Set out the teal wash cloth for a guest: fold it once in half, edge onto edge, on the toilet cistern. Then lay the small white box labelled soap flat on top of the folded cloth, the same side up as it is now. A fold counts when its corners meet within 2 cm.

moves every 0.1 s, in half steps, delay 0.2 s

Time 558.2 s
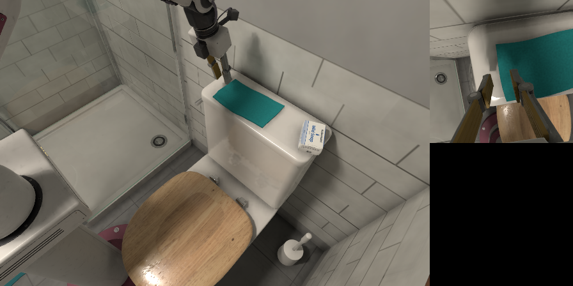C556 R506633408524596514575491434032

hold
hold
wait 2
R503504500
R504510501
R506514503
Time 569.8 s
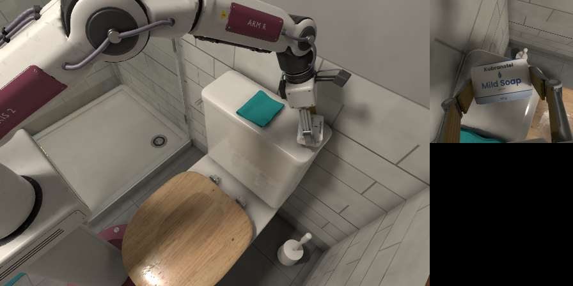C556 R564633357540591491477500403090

R459498538500454500500
R456498541501454501500
R454500539501454501500
R454500539501454501500
R454500539500454500500
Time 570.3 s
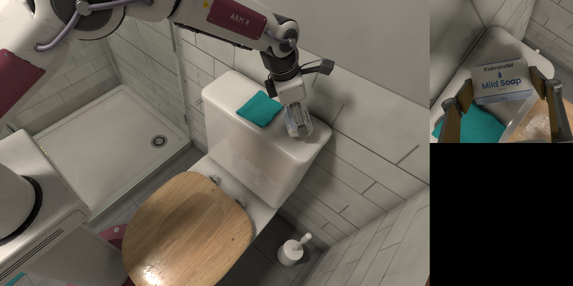C556 R556632364541591503508500400090

R454498539500454500500
R454498542500454500500
R456498541500454500500
R454500539501454501500
R456500538501454501500
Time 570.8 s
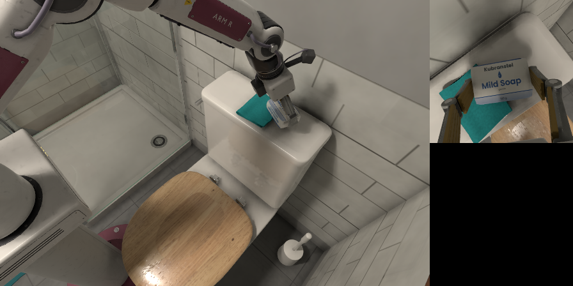C556 R547632372538591516540500408090

R457498536501456501500
R463500531500454500500
R470502527500456500500
R473508524500468500500
R474516522500482500500
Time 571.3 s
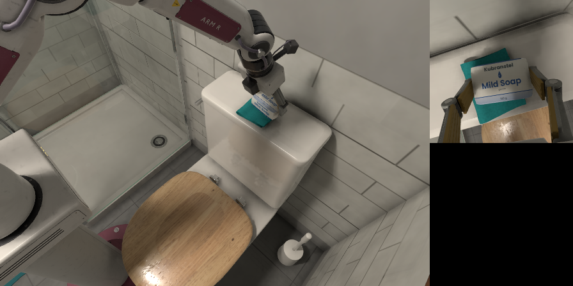C556 R539632380531591527567500425090

R480514517
R489510508
hold
hold
hold
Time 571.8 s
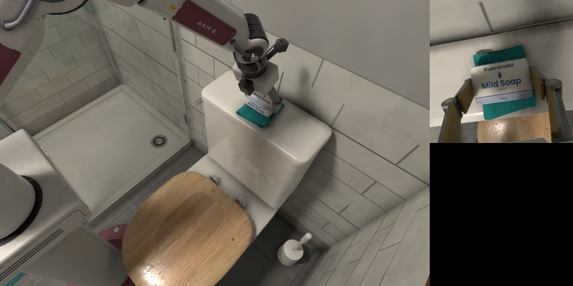C556 R535634383528591530575500433090

R500502500
R500506500
R499510501
R499514501
R499516501
R500516500
R500514500
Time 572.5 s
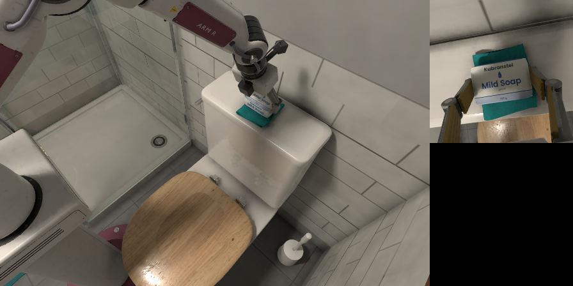C556 R535635384528591530575500433090

R500514500
R500498500500500500530
hold
hold
hold
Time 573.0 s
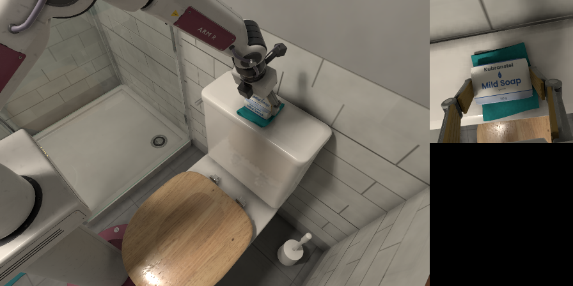C556 R535637384528591531575500433090

hold
hold
R496480493
R487458484
R478432474
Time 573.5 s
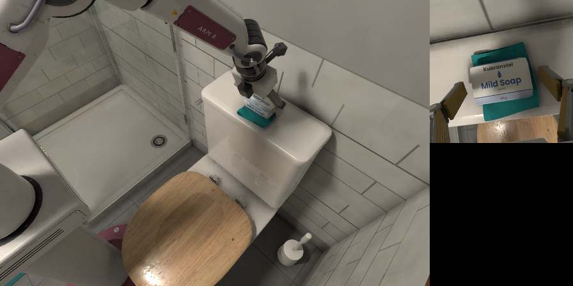C556 R535637384528591530575500433120

R468420464499500501516
R461416454
R455420446499500501524
R455434446
R459446453
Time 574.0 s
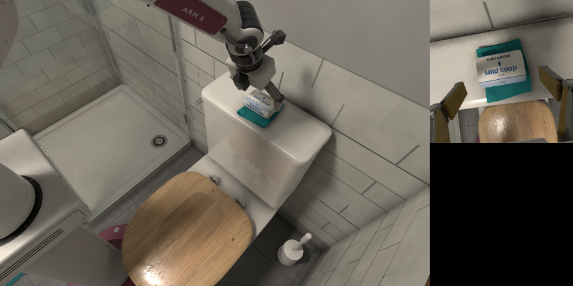C556 R530625379528591530575499433120

R473468470
R486484483
hold
hold
hold
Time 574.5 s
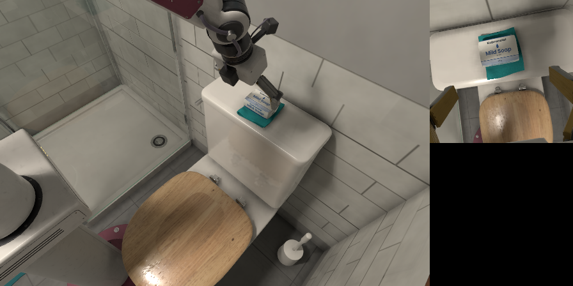C556 R523614370528591530575500433144

hold
hold
hold
hold
hold
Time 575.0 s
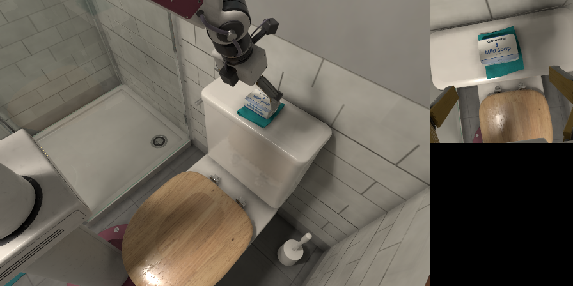C556 R523614370527591530575500433144

hold
hold
hold
hold
hold
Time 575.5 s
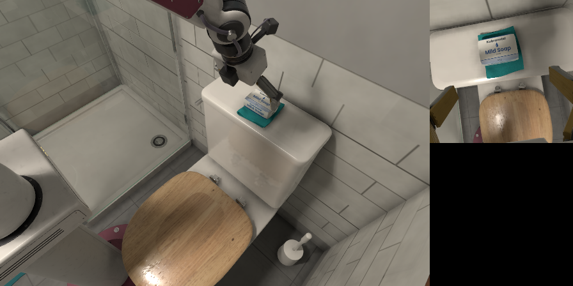C556 R523614370527591530575500433144

done
